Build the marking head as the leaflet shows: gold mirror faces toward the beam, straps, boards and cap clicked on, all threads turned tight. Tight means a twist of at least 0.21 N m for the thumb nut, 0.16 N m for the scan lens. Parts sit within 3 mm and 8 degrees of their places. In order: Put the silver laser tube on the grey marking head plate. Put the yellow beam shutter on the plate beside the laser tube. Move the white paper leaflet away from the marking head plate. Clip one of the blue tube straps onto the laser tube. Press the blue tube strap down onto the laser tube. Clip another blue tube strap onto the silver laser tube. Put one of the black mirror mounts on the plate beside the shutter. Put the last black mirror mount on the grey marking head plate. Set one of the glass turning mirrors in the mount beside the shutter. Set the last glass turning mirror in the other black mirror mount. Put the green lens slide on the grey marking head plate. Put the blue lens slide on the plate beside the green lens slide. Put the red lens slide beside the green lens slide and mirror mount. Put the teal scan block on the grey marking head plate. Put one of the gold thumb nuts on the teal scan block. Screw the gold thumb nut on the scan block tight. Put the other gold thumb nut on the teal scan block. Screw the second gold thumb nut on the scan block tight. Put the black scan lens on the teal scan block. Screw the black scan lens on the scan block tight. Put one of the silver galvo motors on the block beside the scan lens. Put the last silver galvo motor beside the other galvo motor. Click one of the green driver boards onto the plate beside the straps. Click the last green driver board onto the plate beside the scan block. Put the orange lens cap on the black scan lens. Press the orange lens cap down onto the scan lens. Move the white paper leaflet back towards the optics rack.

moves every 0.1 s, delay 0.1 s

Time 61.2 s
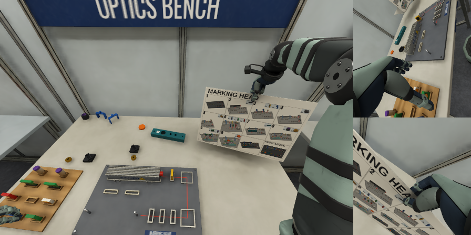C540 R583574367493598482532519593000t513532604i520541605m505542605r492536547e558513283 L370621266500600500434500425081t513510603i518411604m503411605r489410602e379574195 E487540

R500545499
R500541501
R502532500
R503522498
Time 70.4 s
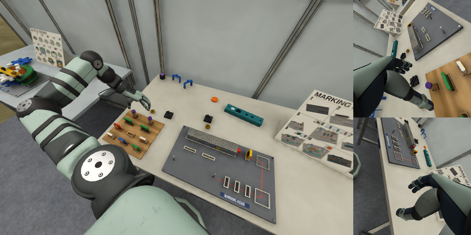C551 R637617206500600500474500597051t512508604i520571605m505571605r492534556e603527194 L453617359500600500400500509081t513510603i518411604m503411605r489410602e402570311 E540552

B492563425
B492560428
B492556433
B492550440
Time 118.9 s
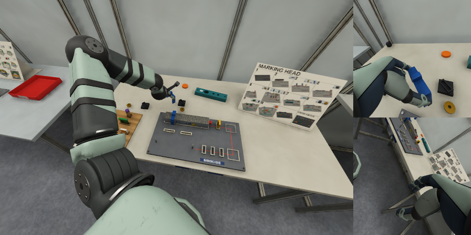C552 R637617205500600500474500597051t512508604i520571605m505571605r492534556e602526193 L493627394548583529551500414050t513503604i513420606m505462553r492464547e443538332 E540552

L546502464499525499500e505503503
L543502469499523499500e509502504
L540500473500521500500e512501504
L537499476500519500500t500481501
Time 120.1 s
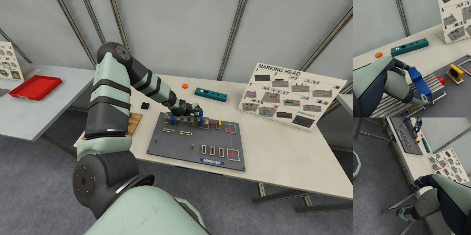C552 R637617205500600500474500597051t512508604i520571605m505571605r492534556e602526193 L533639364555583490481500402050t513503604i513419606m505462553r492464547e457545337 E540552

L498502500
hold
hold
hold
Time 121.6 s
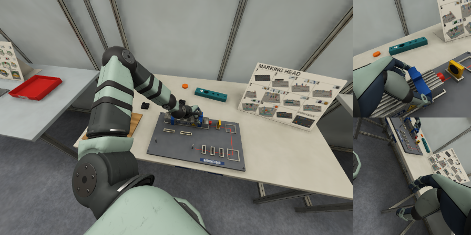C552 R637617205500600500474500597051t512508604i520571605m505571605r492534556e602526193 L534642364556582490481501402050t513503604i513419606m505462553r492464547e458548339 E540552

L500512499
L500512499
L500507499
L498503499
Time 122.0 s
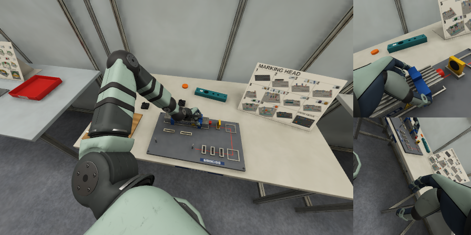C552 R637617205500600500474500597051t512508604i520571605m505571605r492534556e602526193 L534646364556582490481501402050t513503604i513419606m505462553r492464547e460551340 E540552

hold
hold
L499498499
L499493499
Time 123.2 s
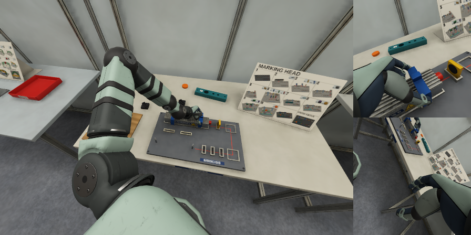C552 R637617205500600500474500597051t512508604i520571605m505571605r492534556e602526193 L535642363556582490481501402050t513503604i513419606m505462553r492464547e459548339 E540552

hold
L498500500
L499503500
L499507500
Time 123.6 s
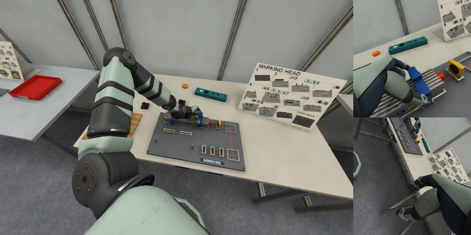C552 R637617205500600500474500597051t512508604i520571605m505571605r492534556e602526193 L534643364556582490481501402050t513503604i513419606m505462553r492464547e459548339 E540552

L499510500
L499510500
L499506500
hold
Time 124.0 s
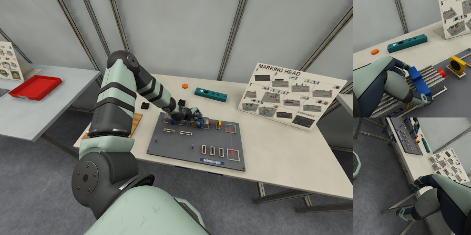C552 R637617205500600500474500597051t512508604i520571605m505571605r492534556e602526193 L534646364556582490481501402050t513503604i513419606m505462553r492464547e460551340 E540552

hold
L499504499t500477501i500512502
L499507499t501465498i501525501m500501501
L498507499t502459496i502532500
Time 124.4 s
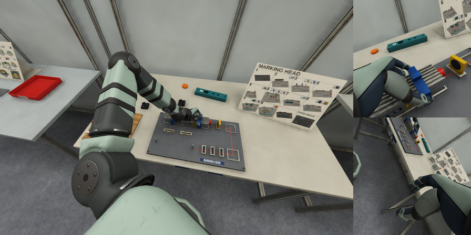C551 R637617205500600500474500597051t512508604i520571605m505571605r492534556e602526194 L534647364556582490481501402049t513503604i513419606m505462553r492464547e461552340 E540552

Lt502459495i502531499
L498505499i501530499m500499500
L498503499m500499499
L498502499
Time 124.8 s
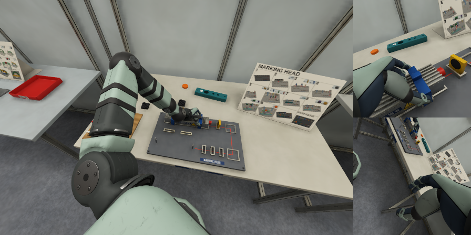C551 R637617206500600500474500597051t512508604i520571605m505571605r492534556e602527194 L534647365556582490480501402046t513501605i513423607m505463553r491464547e461552341 E540552

hold
hold
Lt500479500i500515501
L499501499t501500500i500501500
L499500499t500501500i500500501
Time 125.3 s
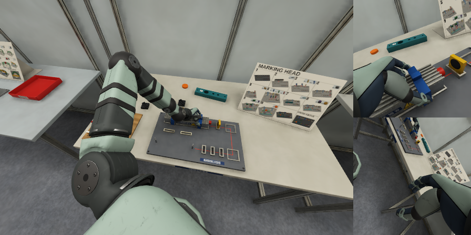C551 R637617205500600500474500597051t512508604i520571605m505571605r492534556e602526194 L534647364556582490480501402047t513501605i513421607m505462552r492464547e461552340 E540552

L498499500
Lt500500501i500501500
L499499499
Lt500502500i500499500m500500501r500500501
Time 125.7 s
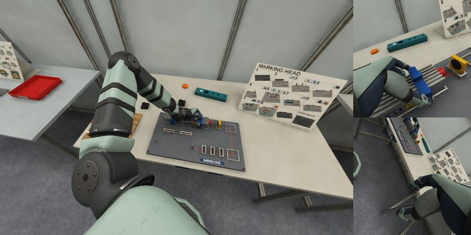C552 R637617205500600500474500597051t512508604i520571605m505571605r492534556e602526193 L534647364556582490481501402053t513506604i513419606m505462552r492464547e460552340 E540552

L499499498t500505499i500495499m500501504r500501504
Li500493498m500502506r500502505
Lt500504499i500493498m500501506r500501504
L499498500t500501500m500500505r500500504
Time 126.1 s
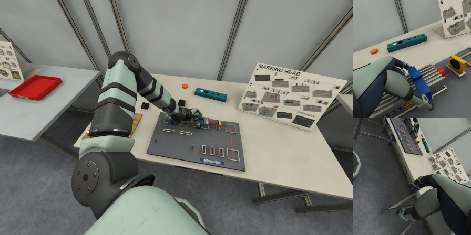C552 R637617205500600500474500597051t512508604i520571605m505571605r492534556e602526194 L534647364556582489481501402060t513511603i513414605m505464557r492466551e461552340 E540552

L499491500i500498499m500500504r500500505
L499483499t500499500
L499477499r500500501
L498477501500500501500i500498499e491486494
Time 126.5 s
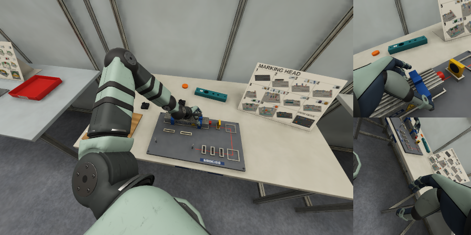C552 R637617205500600500474500597051t512508604i520571605m505571605r492534556e602526193 L534642364556582490481501402060t513511603i513413605m505464562r492466556e459549339 E540552

L494485509500500504500
L490494520501500507500
L482500536503500513500
L474503547504500518500
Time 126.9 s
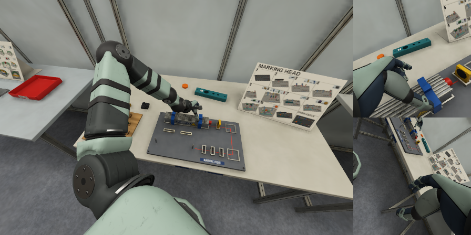C551 R637617205500600500474500597051t512508604i520571605m505571605r492534556e602526194 L531637370550586490481500402059t513511603i513414605m505464562r492466555e457544337 E540552

L472503553504500520500
L473503553504500520500
L474503549504500519500
L475504545503500517500
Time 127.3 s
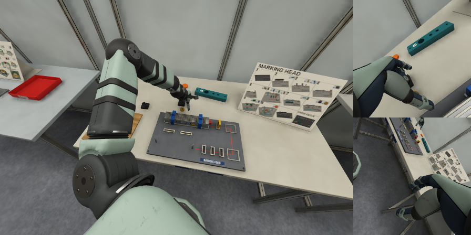C552 R637617205500600500474500597051t512508604i520571605m505571605r492534556e602526193 L519639392523597495480500402059t513511603i513414605m505464562r492466555e464542336 E540552

L478509541503500516500
L481515536503500514500
L487520523503500509500
L493520510
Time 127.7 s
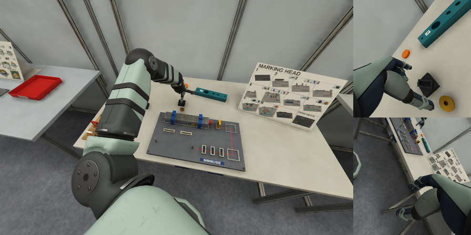C552 R637617205500600500474500597051t512508604i520571605m505571605r492534556e602526193 L510644409501600499480499402059t513511603i513414605m505464562r492466555e474549338 E540552

L497512502
hold
hold
hold
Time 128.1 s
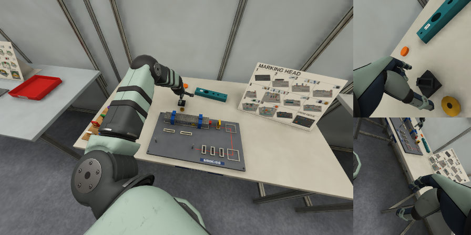C552 R637617205500600500474500597051t512508604i520571605m505571605r492534556e602526193 L509649410500600500480500402059t513511603i513414605m505464562r492466555e476554339 E540552

L500500500
hold
hold
hold
hold
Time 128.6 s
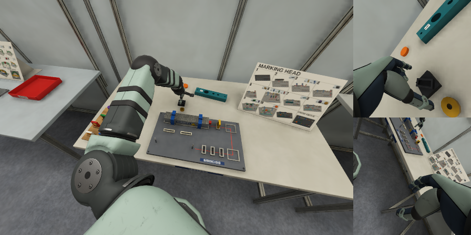C552 R637617205500600500474500597051t512508604i520571605m505571605r492534556e602526193 L509649410500600500480500402059t513511603i513414605m505464562r492466555e476554339 E540552

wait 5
Lt500494501i500502500
L498500500500499500500t500490502i500505501
Lt499490501i499505500
L499501500500500500500t499493500i499501499
L499509500i500498499
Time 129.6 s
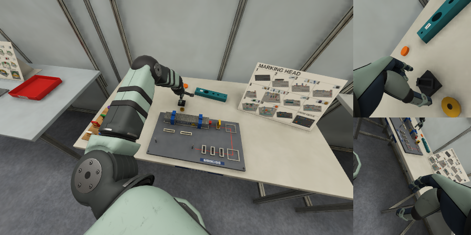C552 R637617205500600500474500597051t512508604i520571605m505571605r492534556e602526193 L509649410500600500481500402047t513502604i513421607m505464562r492466555e476554339 E540552

L499518500t500498500i500497498
L500522500i500497498
L500520500i500496498
L500512500t500495500i500497499
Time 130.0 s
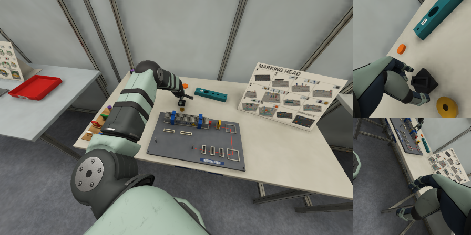C552 R637617205500600500474500597051t512508604i520571605m505571605r492534556e602526193 L509655411500600500481500402042t513498604i512423607m505464562r492466555e478559340 E540552

Lt501483500i501508501m500500498r500500498
L499499499t500501500i500495498m500500501r500501500
Li500493498m500500501
Lt500498500i500492499m500500501r500500501
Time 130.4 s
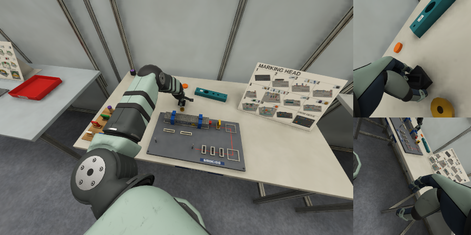C552 R637617205500600500474500597051t512508604i520571605m505571605r492534556e602526193 L509659411500600500481500402031t513490605i513428608m505464561r492466554e479562340 E540552

Lt500491500i500504500m500500498r500499498
Lt500503500i500494498m500499500r500499500
Lt500508500i500496498r500500501
Lt500508500i500498499m500500501
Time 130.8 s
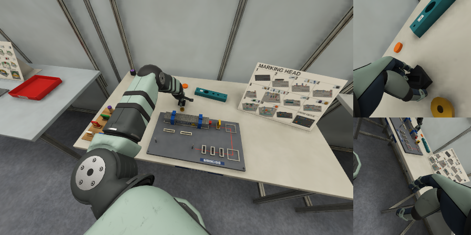C552 R637617205500600500474500597051t512508604i520571605m505571605r492534556e602526193 L509659411500600500481500402033t513490605i513424607m505463561r492466554e479562340 E540552

Li500503500
Li500504500
Lt500502500
Li500503500
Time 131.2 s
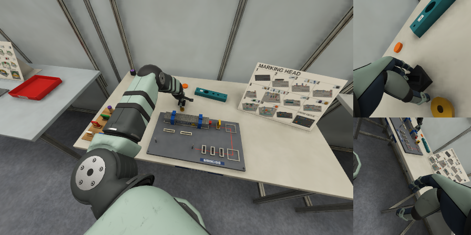C552 R637617205500600500474500597051t512508604i520571605m505571605r492534556e602526193 L509659411500600500481500402042t513499605i513424606m505463562r492466556e479562340 E540552

Li500504500
Lt500501500
Lt500501500i500503500
Lt500501500i500503500
Lt500501500i500504500
Lt500501500
Lt500501500i500504500
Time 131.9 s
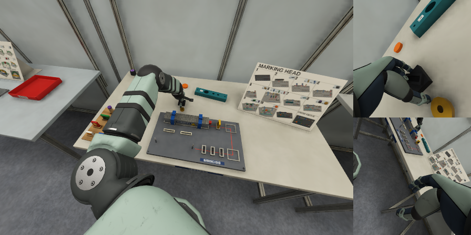C552 R637617205500600500474500597051t512508604i520571605m505571605r492534556e602526193 L509659411500600500481500402041t513500605i513430606m505463562r492466556e479562340 E540552

Lt500501500i500504500
Lt500501500i500505500
Lt500501500i500505500
Lt500501500i500506500
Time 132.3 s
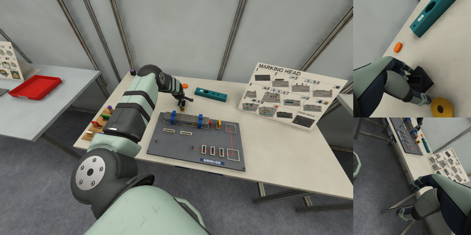C552 R637617205500600500474500597051t512508604i520571605m505571605r492534556e602526193 L509659411500600500481500402040t513502605i513434606m505463562r492466556e479562340 E540552

Li500506500
Lt500501500i500507500
Li500507500
Li500507500
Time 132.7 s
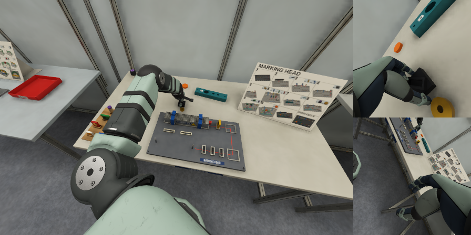C552 R637617205500600500474500597051t512508604i520571605m505571605r492534556e602526193 L509659411500600500481500402038t513503605i513441606m505463562r492466556e479562340 E540552

Lt500501500i500507500
Lt500493501i501508497m500500499r500500499
Lt501486502i502512496m500500497r500500497
Lt501482501i502513495
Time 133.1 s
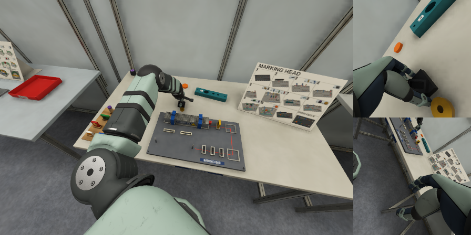C552 R637617205500600500474500597051t512508604i520571605m505571605r492534556e602526193 L509659411500600500481500402037t512505605i513447606m505463562r492466556e479562340 E540552

L499499500500499500500m500500497
Lt500484501m500500497r500500498
L499498499i502514495r500500498
L499498499m500500497r500500498
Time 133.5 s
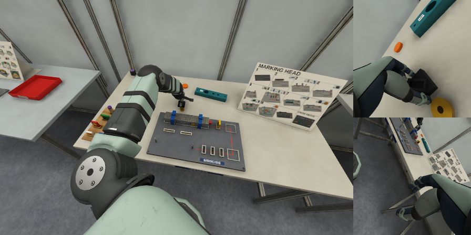C552 R637617205500600500474500597051t512508604i520571605m505571605r492534556e602526193 L509659411500600500481500402034t513502605i513446605m506463558r492466552e479562340 E540552

L499495500
L499489500m500500498r500500498
L499483499m500500498
L499479498
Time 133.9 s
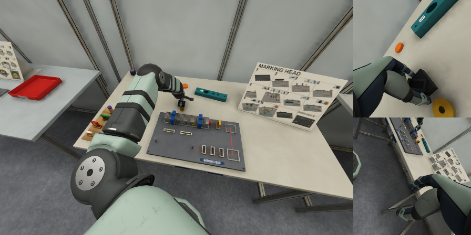C552 R637617205500600500474500597051t512508604i520571605m505571605r492534556e602526193 L509657411500600500482500402035t513502605i513446605m506463555r492466550e478561340 E540552

L499483497m500499498r500499498
L499491498
hold
hold
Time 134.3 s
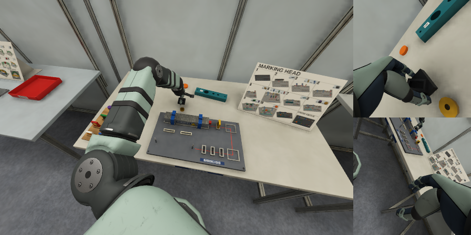C552 R637617205500600500474500597051t512508604i520571605m505571605r492534556e602526193 L509651410500600500482500402035t513502605i513446605m506462553r492465548e477556340 E540552

Lr500499499
L501492499
L503480497
L513469490
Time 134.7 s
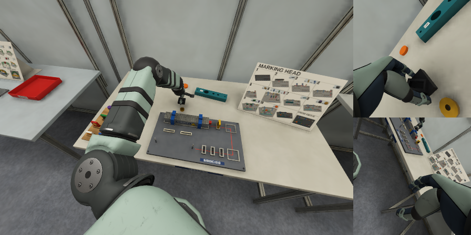C552 R637617205500600500474500597051t512508604i520571605m505571605r492534556e602526193 L510650410500600500482500402035t513502605i513446605m506462553r492464547e477555339 E540552

L528464480
L541469471499501500500
L547480465
L549491462
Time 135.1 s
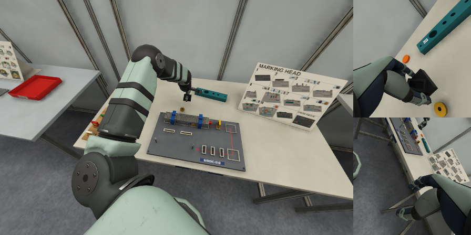C552 R637617205500600500474500597051t512508604i520571605m505571605r492534556e602526193 L521637403500600500481500402035t512502605i513446605m506462553r492464547e482544335 E540552

L549497461500500499500
L549498461e531501486
L549498460499500499500
L550499459
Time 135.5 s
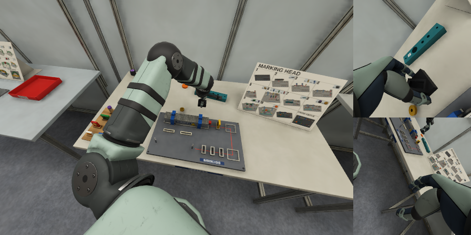C552 R637617205500600500474500597051t512508604i520571605m505571605r492534556e601526193 L542635387501600500481500402035t512502605i513446605m506462553r492464547e494541328 E540552

L551501459
L551504460
L551509461
L545517465499501499500
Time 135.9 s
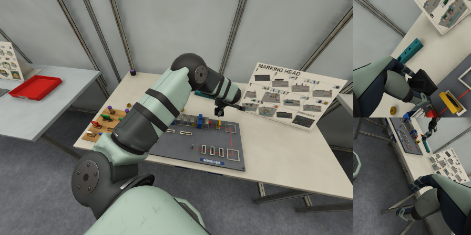C552 R636617205500600500474500597051t512508604i520571605m505571605r492534556e601526194 L564635370501600499481499402035t512502605i513446605m506462553r492464547e509545319 E540552

L534529475
L520532486
L508528493
L501517497
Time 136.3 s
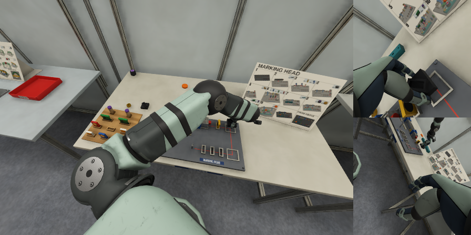C551 R636617205500600500474500597051t512508604i520571605m505571605r492534556e601526194 L579646359501600498480498402035t512502605i513446605m506462553r492464547e521558312 E540552

L498507499
hold
Lt499486501
L499499500
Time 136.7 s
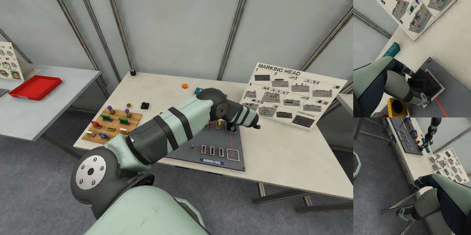C552 R636617205500600500474500597051t512508604i520571605m505571605r492534556e601526194 L580651359502600498480498402035t512502605i513446605m506462553r492464547e522562311 E540552

hold
hold
L499499500501499500500
L499500500502498499500
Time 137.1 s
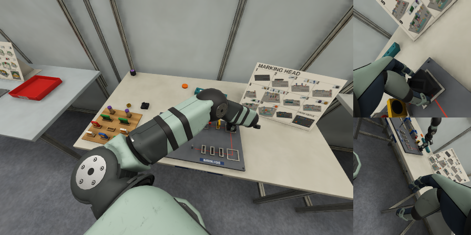C552 R636617205500600500474500597051t512508604i520571605m505571605r492534556e601526194 L580651359502600498480498402035t511502605i513446605m506462553r492464547e522562311 E540552

L499503499
L499506499
L499507499
L499506499
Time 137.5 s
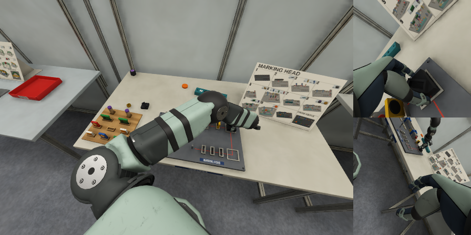C551 R636617205500600500474500597051t512508604i520571605m505571605r492534556e601526194 L581653359502600500482500402035t511502605i513446605m506462553r492464547e523564310 E540552

Lt501486501i502513496
L498501499
hold
hold
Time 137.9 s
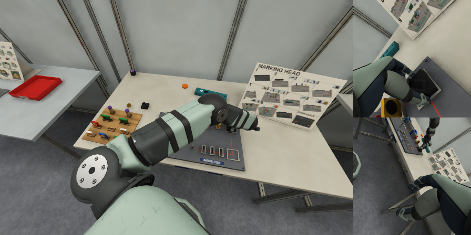C551 R636617205500600500474500597051t512508604i520571605m505571605r492534556e601526194 L581654359503600500482501402035t511502605i513447605m506462553r492464547e524566310 E540552

L498494499
L498489499
L498489501
L498494500
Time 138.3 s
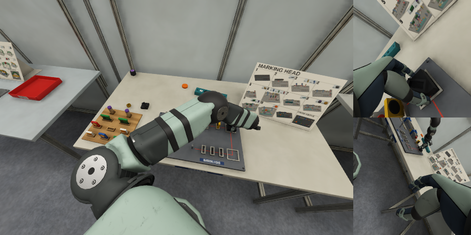C552 R636617205500600500474500597051t512508604i520571605m505571605r492534556e601526194 L581652358503600500482500402035t511502605i513446605m506462553r492464547e523564310 E540552

hold
hold
L498500500501500500500
L497502500t502486501
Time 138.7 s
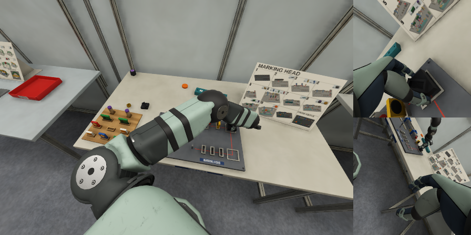C551 R636617205500600500474500597051t512508604i520571605m505571605r492534556e601526194 L581651359503600500482500402035t511502605i513446605m506462553r492464547e523563310 E540552

L497504500
L497506500
L498507500
L498506500
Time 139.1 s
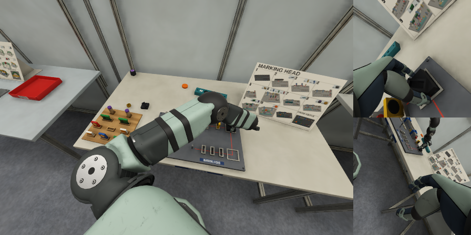C551 R636617205500600500474500597051t512508604i520571605m505571605r492534556e601526194 L580654359502600501482501402035t513502605i513446605m506462553r492464547e523564310 E540552

L498503500
hold
hold
Lt500489501i501510497
L498503499t500496500i500503499
